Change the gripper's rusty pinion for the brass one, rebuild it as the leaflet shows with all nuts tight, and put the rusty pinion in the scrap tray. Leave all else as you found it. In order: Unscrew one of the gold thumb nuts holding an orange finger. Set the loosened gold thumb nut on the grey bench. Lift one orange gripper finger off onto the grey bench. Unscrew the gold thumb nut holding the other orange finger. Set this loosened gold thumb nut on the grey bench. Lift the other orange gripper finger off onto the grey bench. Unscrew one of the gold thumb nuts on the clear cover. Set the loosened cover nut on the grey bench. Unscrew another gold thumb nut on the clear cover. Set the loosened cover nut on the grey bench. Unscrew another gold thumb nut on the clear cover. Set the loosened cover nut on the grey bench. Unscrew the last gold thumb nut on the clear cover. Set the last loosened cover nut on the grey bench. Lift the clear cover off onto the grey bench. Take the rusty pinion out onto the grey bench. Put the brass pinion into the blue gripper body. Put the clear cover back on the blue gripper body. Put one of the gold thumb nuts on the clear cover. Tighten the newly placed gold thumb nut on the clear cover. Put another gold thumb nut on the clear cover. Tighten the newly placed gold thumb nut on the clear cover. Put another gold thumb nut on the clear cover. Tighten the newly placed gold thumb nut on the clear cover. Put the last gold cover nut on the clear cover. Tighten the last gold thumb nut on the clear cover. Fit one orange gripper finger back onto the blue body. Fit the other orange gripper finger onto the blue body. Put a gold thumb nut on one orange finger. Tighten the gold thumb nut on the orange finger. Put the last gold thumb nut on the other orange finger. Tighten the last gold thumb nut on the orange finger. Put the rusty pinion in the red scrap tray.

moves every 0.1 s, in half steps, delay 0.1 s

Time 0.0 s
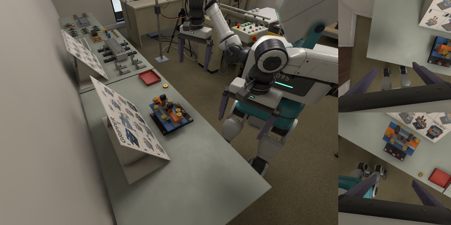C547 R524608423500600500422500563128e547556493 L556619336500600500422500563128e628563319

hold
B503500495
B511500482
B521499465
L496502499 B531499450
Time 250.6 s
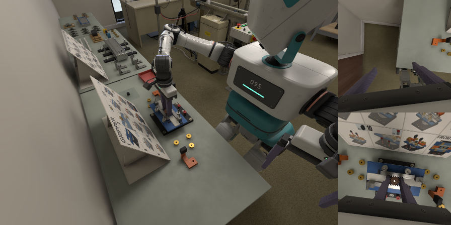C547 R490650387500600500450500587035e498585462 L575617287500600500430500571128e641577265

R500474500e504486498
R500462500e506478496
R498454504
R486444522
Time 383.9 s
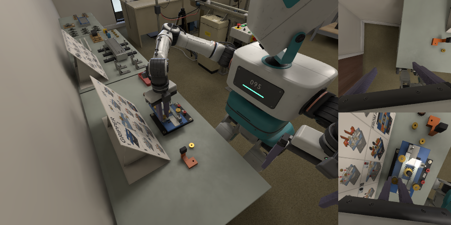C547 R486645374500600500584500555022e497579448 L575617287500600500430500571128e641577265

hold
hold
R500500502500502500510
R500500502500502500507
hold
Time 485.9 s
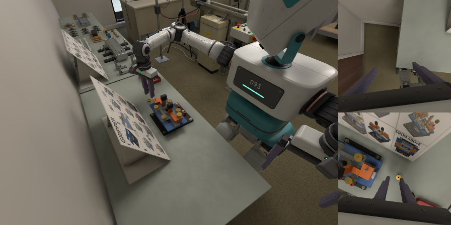C547 R464654424501600500422501563036e507591485 L575617287500600500430500571128e641577265

R488534514502494502500
R494516506500496502500
hold
hold
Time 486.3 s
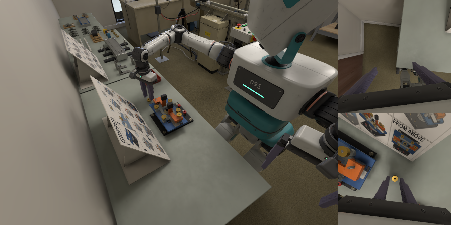C547 R462659426500600500420500560036e508593485 L575617287500600500430500571128e641577265

R500498500
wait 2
R500512500
R500522500
R500528500
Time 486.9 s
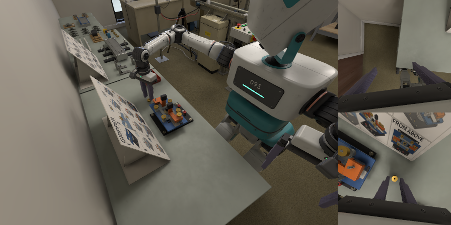C547 R462660426500600500420500560036e508594486 L575617287500600500430500571128e641577265

R500526498
R500516498
hold
hold
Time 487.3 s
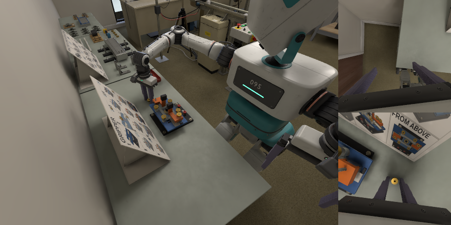C547 R462665425500600500420500560036e507595485 L575617287500600500430500571128e641577265

R500500500500500500464
hold
hold
hold
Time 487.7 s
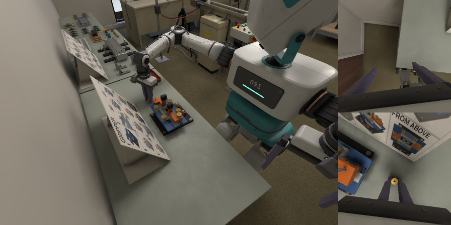C547 R462665425500600500420500560022e507595485 L575617287500600500430500571128e641577265

hold
hold
R500480500
R500460500500494500500
R504454494500464500500e500484496
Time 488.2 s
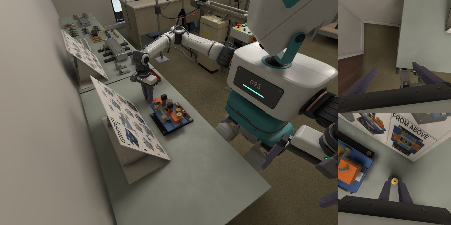C547 R462661425500600500419500559022e507594486 L575617287500600500430500571128e641577265

R508456488502430500500e498480492
R510456484502410500500e496484490
R510452482500402500500e496486490
R512452480500400500500e496482488
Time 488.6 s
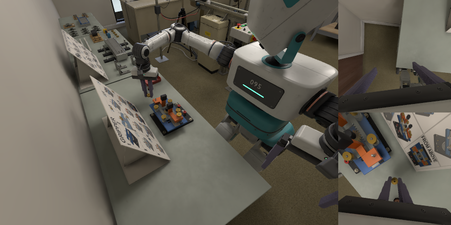C547 R464651422500600500400500500022e507590484 L575617287500600500430500571128e641577265

R512452480500400500500
R512454478500398500500
R514454478500398500500
R517458476500398500500e494480482
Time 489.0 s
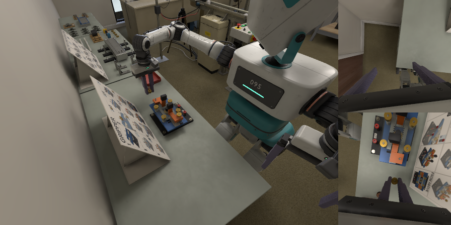C547 R467640418500600500428500430022e506587481 L575617287500600500430500571128e641577265

R517458472500398500500
R517458472500400500500
R519460472500400500500
R519464470500400500500e493484476
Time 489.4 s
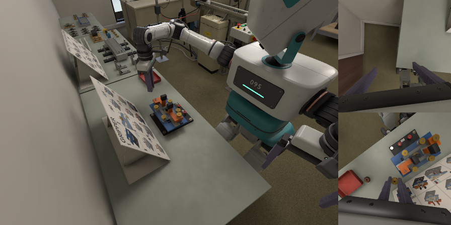C547 R471631412500600500497500400022e504584476 L575617287500600500430500571128e641577265

R521472468500400500500e493484476
R521484468500404500500e492488478
R519498470500414500500
R515506476500436498500
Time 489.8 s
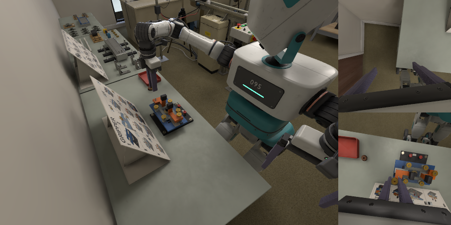C547 R475627405500600500563500422022e502582471 L575617287500600500430500571128e641577265

R510506484500460498500
R506502492498480500500
hold
R500500500500500500500
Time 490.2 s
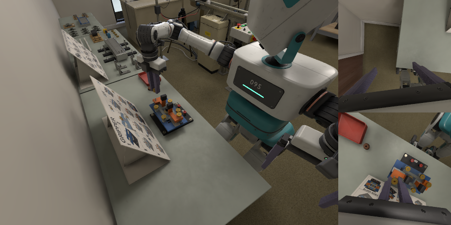C547 R477628403500600499577500436022e502582470 L575617287500600500430500571128e641577265

hold
R498506500
R496528496
R492550494
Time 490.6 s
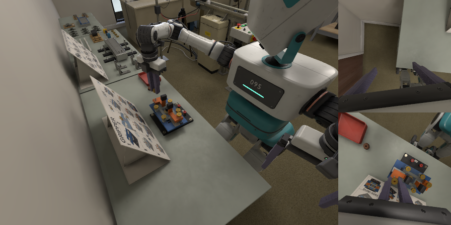C547 R476631402500600500577500436022e501583470 L575617287500600500430500571128e641577265

R494544494
R498528498
R500518500
R500516500
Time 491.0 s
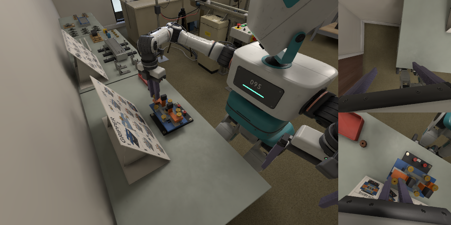C547 R475638401500600500577500436022e501586471 L575617287500600500430500571128e641577265

R500516500e502498502
R500514500
R500506500
hold
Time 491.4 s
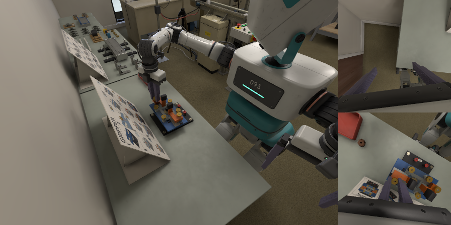C547 R475641401500600500577500436022e501586471 L575617287500600500430500571128e641577265

R500502500
hold
R500502500500508500500
R500502500500546500500
R500502500500586500500
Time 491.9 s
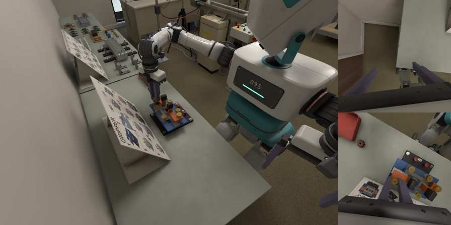C547 R475641401500600500567500425022e501586471 L575617287500600500430500571128e641577265

R500502500500604500500e502490498
R500502500500608500500
R500502500500608500500
R500502500500608500500e502492498
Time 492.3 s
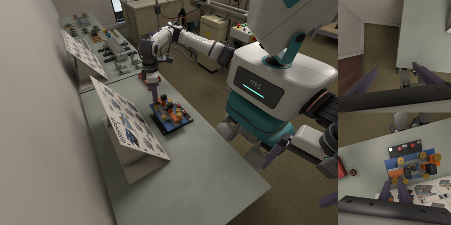C547 R475641401500600500493500400022e501585471 L575617287500600500430500571128e641577265

R500502500500608500500
R500502500500608500500
R500502500500608500500e502488498
R500502500500608498500
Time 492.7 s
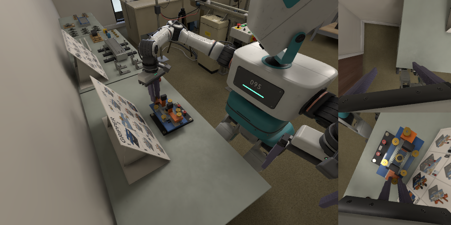C547 R475641401500600500422500437022e502583471 L575617287500600500430500571128e641577265

R500500500500608500500
R500500500500608500500e504490500
R500500500500608500500
R500500500500608500500
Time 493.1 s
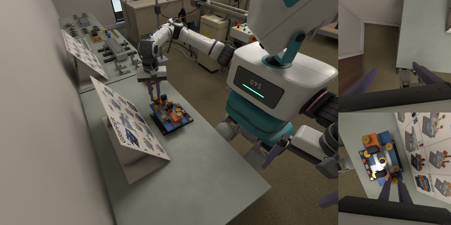C547 R475641401500600500401500514022e502581471 L575617287500600500430500571128e641577265

R500500500500608500500e504488498
R500500500500608500500
R500500500500608500500
R500500500500608500500e504488498
